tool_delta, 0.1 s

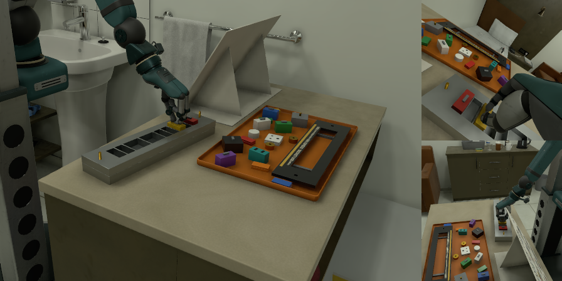R -61 412 990, 10 99 13, 80 0 -60, 0, tips 16 36 123, 16 58 124, 7 44 66. Base. Camera 475, 3 43 90, 100 -6 0

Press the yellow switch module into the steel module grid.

R500501500500500500503t500497500i500503500m500500501 B500500500
